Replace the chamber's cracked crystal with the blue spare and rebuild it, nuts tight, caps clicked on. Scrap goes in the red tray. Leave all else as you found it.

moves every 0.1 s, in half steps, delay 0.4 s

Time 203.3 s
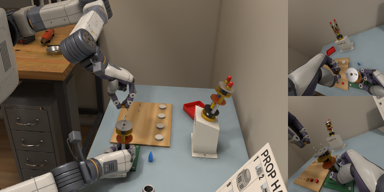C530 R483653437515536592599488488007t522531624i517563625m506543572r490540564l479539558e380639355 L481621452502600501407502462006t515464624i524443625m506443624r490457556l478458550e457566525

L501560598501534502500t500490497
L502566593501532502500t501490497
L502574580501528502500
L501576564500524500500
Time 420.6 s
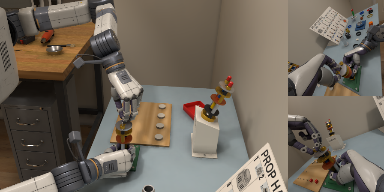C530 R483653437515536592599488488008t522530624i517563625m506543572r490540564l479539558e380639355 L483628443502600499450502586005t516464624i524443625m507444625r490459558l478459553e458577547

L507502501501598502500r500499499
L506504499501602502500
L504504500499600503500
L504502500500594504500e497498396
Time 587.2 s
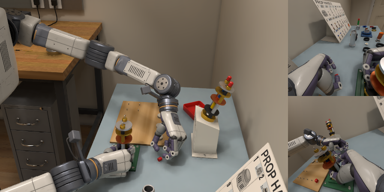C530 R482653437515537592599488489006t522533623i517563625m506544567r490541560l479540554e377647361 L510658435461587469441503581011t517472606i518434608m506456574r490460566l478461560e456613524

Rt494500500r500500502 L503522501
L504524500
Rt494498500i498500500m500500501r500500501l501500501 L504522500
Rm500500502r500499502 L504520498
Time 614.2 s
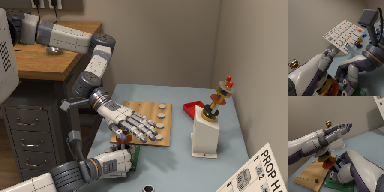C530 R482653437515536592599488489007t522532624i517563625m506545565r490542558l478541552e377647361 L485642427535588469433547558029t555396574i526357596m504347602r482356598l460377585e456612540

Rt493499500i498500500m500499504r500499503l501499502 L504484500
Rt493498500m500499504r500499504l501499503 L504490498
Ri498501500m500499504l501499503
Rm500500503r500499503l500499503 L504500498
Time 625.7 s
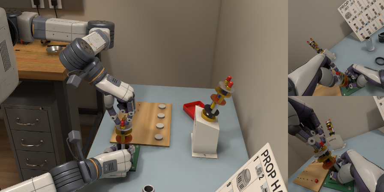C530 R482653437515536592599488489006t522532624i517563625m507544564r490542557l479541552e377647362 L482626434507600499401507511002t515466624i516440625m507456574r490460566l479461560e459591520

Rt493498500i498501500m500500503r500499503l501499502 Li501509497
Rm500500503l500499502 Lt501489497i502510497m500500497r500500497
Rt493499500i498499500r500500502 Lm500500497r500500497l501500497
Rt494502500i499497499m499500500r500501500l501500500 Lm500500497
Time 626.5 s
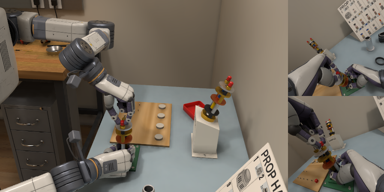C530 R482653437515536592599488489007t522532623i517563625m506544571r490541563l479539557e377647362 L482626434507600499401507511000t515464624i516442625m507456569r490460561l479461555e459591520

Rt494502500i499496499 L506500499
Rt493501500i498498499m500501499 Lt503489496m500500497l500499499
Rt493500500i498499500m500500501r500500501l501500501 L504498500
Rt493499500i498499500m500500502r500500502l501499502 Lm500499498r499499499l500499499
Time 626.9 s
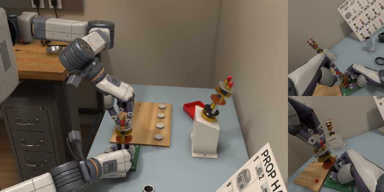C530 R482653437515536592599488489006t522532624i517563625m506544567r490541559l479540554e377647362 L482626434507600499401507511000t514464624i517442625m507456566r490460558l479461553e459591520

Ri498500500m500500503r500500503
Rt493498500m500500503r500499503l500499502
Ri498501500m500500503l500499502 Lr500498499l500499499
Rm500500503r500499502
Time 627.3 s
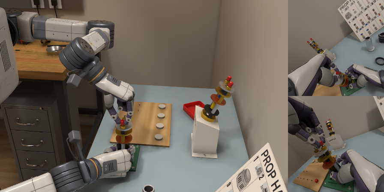C530 R482653437515536592599488489006t522532624i517563625m506544567r490541559l479541554e377647362 L482625434507600499401507511000t515464624i516442625m507456563r490459557l479459552e459591520

Rt493500500i498498500
Rt494505499i499494499m500500499r500501499l500501499
Rt494507498i499492498m500500497r500500497l501501498
Rt494506499i499493498
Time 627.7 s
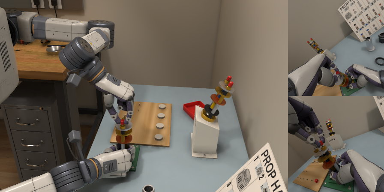C530 R482653437515536592599488489007t522532623i517563625m506544570r490540562l479539556e377647362 L482625434507600499401507511000t516464624i516442625m507455563r490457556l478458551e459591520

Rt494503499i499496499m500500497r500500497l500501498 L505502497t501490497
Rt494501500i499498500m500500497 L505500497t500493498i500507497
Rt493500500i498499500m500500499r499501499l500500499 L506496499t500496499i500504498m500500501r500500501l500501501
Rt493499500m500500501r499501501l500499501 L504494500t500497499i500502499m500501503r500501502l501501502
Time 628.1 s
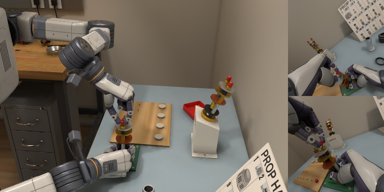C530 R482653437515536592599488489006t522532623i517563625m506544568r490541560l479540555e377647362 L482625434507600499401507511000t516464624i516442625m507455563r490457556l478458550e459591520

Ri498500500m500500503r500500502l501499502 L504494500r500502503l501501503
Rt493498500m500500503r500500503 L504496498m500501503r500501503l501501503
Ri498501500m500500503l501499502 Lm500500502r500501502
Rr500500502 L504504500
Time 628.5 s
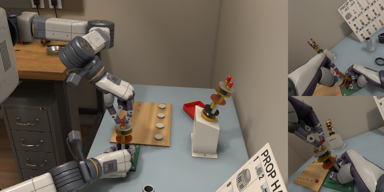C530 R482653437515536592599488489006t522532624i517563625m506544567r490541559l478541554e377647362 L482624434507600499401507511001t516464624i516441625m507455564r490457557l478459551e459591520

Rt494500501i498500500 L504508500
Rt494504500i499495499m500500499r500500499 L504512500
Rt494508498i499491498m500500497r500500497l500501498 L504510498
Rt494507498i499492498 L504510498
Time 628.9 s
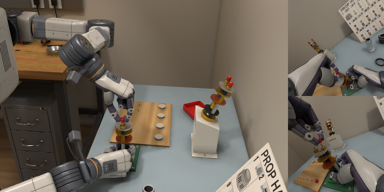C530 R482653437515536592599488489007t522532623i517563625m506544570r490541562l479539556e377647362 L482623434507600499401507511001t516464624i516441625m507456567r490459560l479460554e459590520

Rt494504499i499494499m500500497r500500497l500501498 L504508500
Rt494502499i499496499m500500497r500501498l500501498 L504508500
Rt493500500i498498500m500500498 L506506499
Ri498499500m500500501r500501501l501500500 Le500496500
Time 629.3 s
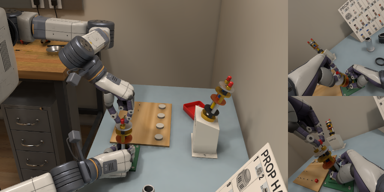C530 R482653437515536592599488489006t522532624i517563625m506544568r490541560l479540555e377647362 L482624434507600499401507511001t516464624i516441625m507456567r490459560l479460554e459591520

Rt493499500i498500500m500500503r500500502l501499502
Rr500499503
Rt493498500i498501500m500500503l500499502
Rr500499502l500500502 Lt499497499m500500501r500500501l500500501
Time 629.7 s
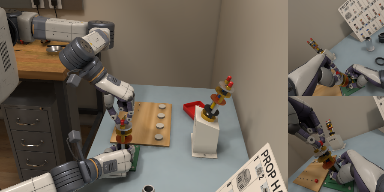C530 R482653437515536592599488489006t522532624i517563625m506544566r490542559l479541553e377647362 L482625434507600499401507511001t516465624i516441625m507456567r490459560l479460554e459591520

Rm500500503r500500502l500500502 Lt499498500i500502500
L504504500t500501500i500499500m500500499r500500499l500500499
Rt494501500i499498500m500500501 Lt501502500i500497500m500500499r500500499l500500499
Rt494502500i499497499m500500498r500500498l500500498 Lt501504500i500496500
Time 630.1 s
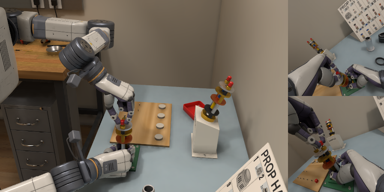C530 R482653437515536592599488489007t522532623i517563625m506544570r490541562l479540556e377647362 L482625434507600499401507511001t516465624i516441625m507456567r490459560l479460554e459591520

Rm500500497 L504504498
Rm500500497r499500497 Lt500503500m500500502r500500502l501500501
Rt493501500i498498500 Lt499502500i499499500m500501503r500501503l500500503
Rt493502499i498496499m500500498r500501499l500501499 Lm500502504r500502503
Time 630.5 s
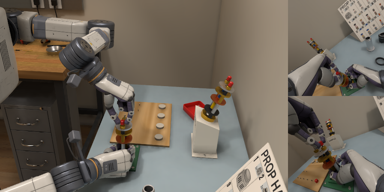C530 R482653437515536592599488489007t522532623i518563625m506544571r490541563l479540557e377647362 L482625434507600499401507511004t516467624i516439625m507456567r490459559l478460554e459591520

Rt494503499i499495499r500501498l500501498 L504500500t499513500i499488500m499501504r500501503l500500503
Rt494502499i499496499m500500498 L504496500t500520500i500481500
Rt494501500i499497500 L506490499t500518500m499500502r500500502
Rt494503499i499496499 L505486497i500490500m500499502r500500502l500500501
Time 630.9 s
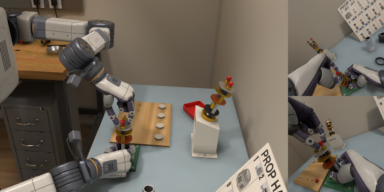C530 R482653437515536592599488489006t522532624i517563625m506544568r490541560l478540555e377647362 L482625434507600499401507511008t516470624i515436625m507457569r490460562l478460556e459591520

Rt494504499i499494499m500501499 L504484498m500499502
Rt494503499i499496499r500501499l501500499 L500484500
Rt493502500i498497500 L496488500501500502500l501501501
Rt493501500i498498500m500500501r500500501l501500500 L491492500
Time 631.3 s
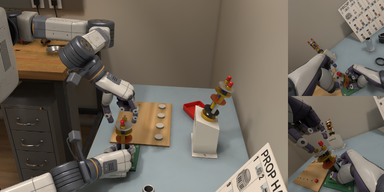C530 R482653437515536592599488489007t522532623i518563625m506544566r490542559l478541553e377647362 L482623434507600499401507511036t515489624i515418625m506457573r490460565l478460558e459590520

Rt493500500i498499500m500499502l500500501 L487496500500500504500r500500501e501490502
Ri498500500m500499503r500499503l500499502 L483500502501500506500e503484501
Rt493499500m500499503l500499502 L481502503502500508500e500480504
Ri498501500m500500503r500499503l500499502 L479504504502500508500e500482500
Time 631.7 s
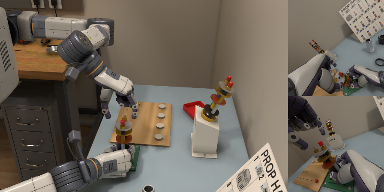C530 R482653437515536592599488489007t522532624i517563625m506545565r490542558l479541553e377647362 L481620434506600499401506511038t515490624i515417626m506456574r490460566l479461559e459589519

Rt493498500l501500502 L483506502e500486504
Rm500500502r500500502l501500502 L487508502500500504500e500494500
Rm500500502r500500502 L494508501e500502500
Rt493502500i498497499m500500501r500500501 L498506501
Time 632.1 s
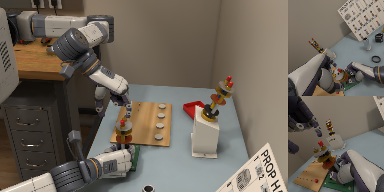C530 R482653437515536592599488489007t522532624i517563625m506543569r490541561l478540555e377647362 L476620435502600500401502511038t515490624i515417626m506456574r490460566l479461559e459585520

Rt494506499i499493498m500500498r500500498l500500498 L502508499501500502500
Rt495510498i500490497m500500497
Rm500500497r500500497 L504504498
Rt494507498i499491498m500500497r500500497l500501498
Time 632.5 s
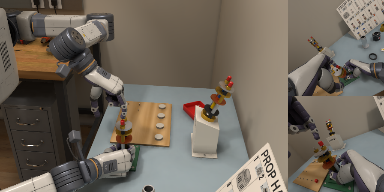C530 R482653437515536592599488489007t522531623i517563625m506544571r490541563l479540557e377647361 L473621435500600500401501511038t515490624i515417626m506456574r490460566l479461559e459585520

Rt494504499i499494499m500500497l501501498
Rt493502499i498496499m500500497r500501497l500501498
Rt493501500i498497500m500501498
Rt493499500i498499500m500500501r500501500l500500501 Lt500507500i500492500
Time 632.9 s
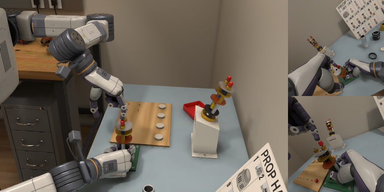C530 R482653437515536592599488489006t522533624i518563625m506544568r490541561l479540555e377647361 L473621435500600500401500511038t515490624i515417626m506456574r490460566l479461559e459585520

Ri498500500m500500503r500500502 Lt500519500i500481499
Rt493499500m500500504r500499503l501499503 L505502497499500503500t500521499i500479498
Rt493498500i498501500m500500504r500499503 L506502495500500504500t500515498
Rr500499503l500499503 L505502493
Rm500500502 L505502493502500504500
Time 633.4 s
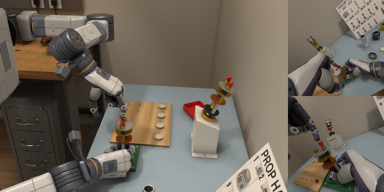C530 R482653437515536592599488489007t522532624i517563625m506544566r490542558l478541553e377647361 L473621435500600500401500511043t515493625i515413626m506456574r490460566l479461559e459585520

Rt493501500i498498500 L505502493500500504500
Rt494504499i499495499m500500499r499501499l500501499 L507502492501500506500
Rt494506499i499493499m500500497r500500497l501501498 L507502492501500506500
Rt494504499i499495499 L505502493
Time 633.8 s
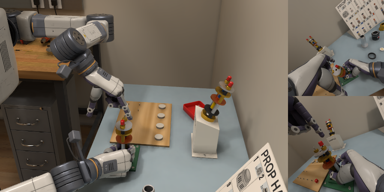C530 R482653437515536592599488489007t522532623i517563625m506544570r490541562l479540556e377647361 L473621434498600500401498511070t515511623i515395624m506456574r490460566l479461559e459585519

Rt494502499i499497499m500500497r500500497l500501498 L505502493500500504500
Rt494501500i499498500r500501498l500500498
Rt493500500i498499500r500501500l500500499 L505504497
Rm500500501l500499501 L505508497
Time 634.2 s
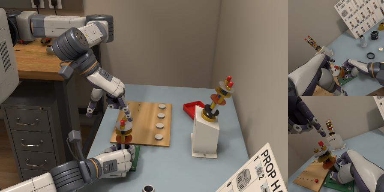C530 R482653437515536592599488489007t522532624i517563625m506544569r490541561l479540556e377647361 L474621433494600501401494511071t515512623i515395624m506456574r490460566l479461559e459585517

Rt493499500i498500500m500500502r500500502 L506512499
Rm500500503r500499503l500499502 L504516500
Rt493498500i498501500m500500503l501500502 L504520500
Rr500500502 L504522498
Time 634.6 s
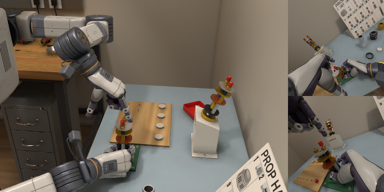C530 R482653437515536592599488489007t522532624i518563625m506544567r490541559l479541554e377647361 L473621432493600501401493511071t515512623i515395624m506456574r490460566l479461559e459585517

Rm500500502r500500502l501500502 L504522498
Ri498500500 L504520498
Rt494503500i499496499m500500499r499500500l500500499 L504520500
Rt494505499i499494499m500500497r499500497l500500498 L504516500
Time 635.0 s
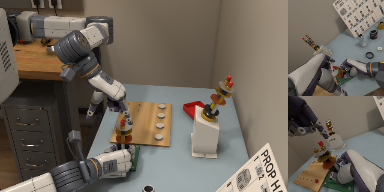C530 R482653437515536592599488489007t522531623i517563625m506544570r491541562l479540556e377647361 L474624432493600501401493511071t515512623i515395624m506456574r490460566l479461559e459587517

Rt494506499 L504514500
Rt494504499m500500497r500500497l500500498
Rt494502499i499496499m500500497r500501497l500501498 L504506500
Rt493501499i498498499r500501498 L504504498
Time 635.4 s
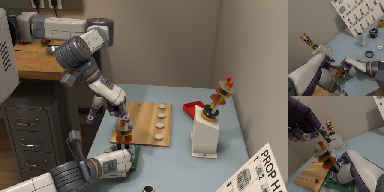C530 R482653437515536592599488489007t522532623i517563625m506544571r490541564l479540557e377647361 L474627432493600501401493511071t515512623i515395624m506456574r490460566l479461559e459589517

Rt493500500i498499500m500501500
Rt493500500i498500500m500500502r500500501l501500501
Rt494502500i499498500m500500503r500500502
Rm500500501r500500501
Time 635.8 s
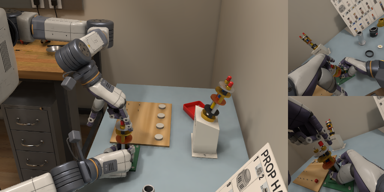C530 R482653437515536592599488489007t522531623i517563625m507544566r490541559l478541554e377647361 L474629432493600501401493511071t515512623i515395624m506456574r490460566l479461559e459590517

Rt493500500i498499500
hold
Rt493499500i498500500m500499501r500500501l500499501
Rm500499502
Rt493498500r500500502l500499502
Ri498501500m500500502
hold
Rt493501500i498498500
Rt494503499i499496499m500500499r500500499l500500499
Rt494508498i499491498m500500497r500500498l500501498
Rt494509498i499490497r500500497l501501498
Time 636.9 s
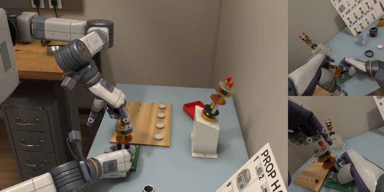C530 R482653437515536592599488489007t522532623i517563625m507543571r490541562l478539557e377647361 L473629432493600501401493511071t515512623i515395624m506456574r490460566l479461559e459590517

Rt494508499i499492498m500500497l501501498
R498528501t494505499i499494498m500500497r500501497l501501498
Rt494503499i499496499m500500497l500501498
Rt494501499i499497499m500501498
Rt494499500i499498500m500501500
Ri498499500m500500502r500500501l500499501
Rt494502500i499497500m500500503r500499502l500499502
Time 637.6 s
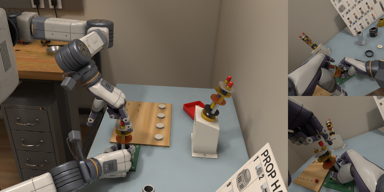C530 R482653437515536592599488489006t522533624i517563625m507544566r490542559l479541554e377647361 L473629432493600501401493511071t515512623i515395624m506456574r490460566l479461559e459590517

Ri499496499m500500501r500500501l500499501
Rt493501500i498497499
Rt493500500i498498500
Rt493499500i498499500m500500501r500500501l501500501
Rt493498500i498500500m500499502r500499502
Rm500499503l501500502
Rr500499502
Rm500500502r500500502l500499502
Rt494502500i499496499r500500501l500500501
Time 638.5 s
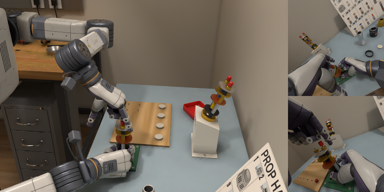C530 R482653437515536592599488489007t522532624i517563625m507544568r490541560l479540555e377647361 L474629432493600501401493511071t515512623i515395624m506456574r490460566l479461559e459590517

Rt494505499i499494499m500501498r500501498l500500498
Rm500500497
Rt494504499r500500497
Rt494502500i499496499m500500497r499500497l500501498 L504504500
Rt493501500i498498499r499501498 L507506501
Rt493500500i498499500m500501500r500501500l500501500
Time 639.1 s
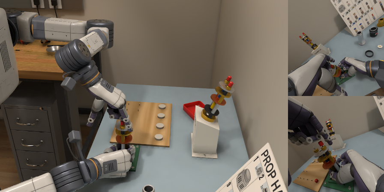C530 R482653437515536592599488489006t522532624i517563625m507544568r490541561l479540555e377647361 L473629432493600501401493511071t515512623i515395624m506456574r490460566l479461559e459590517

Rt493499500m500500502r500500502l501500502 L504508500
Rt493498500i498500500m500500503r500499503l501499502
Rm500499503r500499503l501499502 L504508498
Rm500500503l500499502
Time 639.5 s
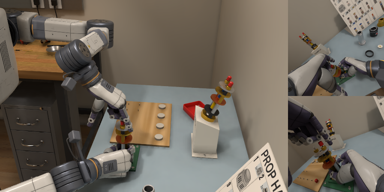C530 R482653437515536592599488489006t522532624i517564625m507544566r490542558l478541553e377647361 L474629432493600501401493511071t515512623i515395624m506456574r490460566l479461559e459590518

Rt493498500r500500502 L504508498
Rt494501500i499497500r500500501 L504502498
Rm500500499r500500499l500500499
Rt494502500m500500497r500500498l500501498 Lm500500501
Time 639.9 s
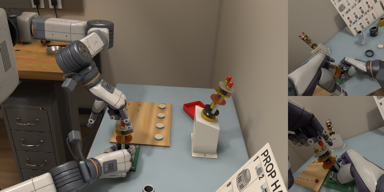C530 R482653437515536592599488489006t522532623i517564625m507543570r490541562l479540556e377647361 L474630432493600501401493511071t515512623i515395624m506456574r490460566l479461559e459590517

Ri498497499r500500497 L504504500
Rr500501498l501501498
hold
Rt493500500i498498500
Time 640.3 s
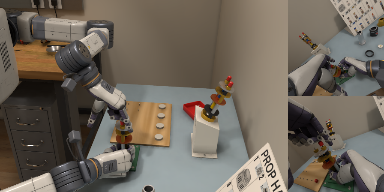C530 R482653437515536592599488489007t522532624i518563625m507544569r490541562l478540556e377647361 L474630432493600501401493511071t515512623i515395624m506456574r490460566l479461559e459590517

Rt493499500i498499500r500500501l500500501
Rm500500501l500499501 L504506498
Rt493498500i498500500m500500502r500499502l500499502 Lm500500499
Rr500499502
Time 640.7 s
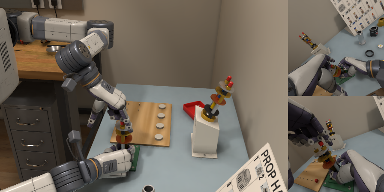C530 R482653437515536592599488489006t522532624i517563625m507544568r490542560l479541554e377647361 L474630432493600501401493511071t515512623i515395624m506457575r490460566l479461559e459590518

Rm500500502r500499502l500500502
Rt493498501i498501500m500500502r500500502 Lm501500500
hold
L504506500
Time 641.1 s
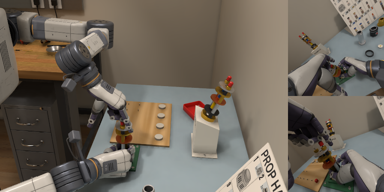C530 R482653437515536592599488489007t522532623i517563625m507544569r490541561l478540556e377647361 L474630432493600501401493511071t515512623i515395624m506456574r490460566l479461559e459590517

Ri498500500
L504506500
hold
Ri498500500m500500501
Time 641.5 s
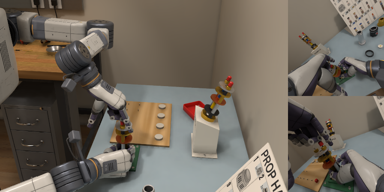C530 R482653437515536592599488489006t522532624i517564625m507544571r490541563l478540557e377647361 L474630432494600501401493511071t515512623i515395624m507456574r490460566l479461559e459590517

Rt493497500l501499501 Lm499500500
Rr500500501
hold
Rt493499500i498498500
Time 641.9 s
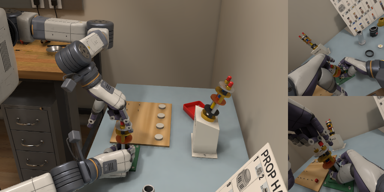C530 R482653437515536592599488489006t522532624i517564625m507544571r490541563l478540557e377647361 L474630432494600501401494511071t515512623i515395624m507456574r490460566l479461559e459590517

Rt494504499i499494499m500500498r500500498l500501498
Rt494508498i499490498m500500497r500500497l500500497
Rm500500497
Rt494506499i499493498m500500497r499500497l501501498
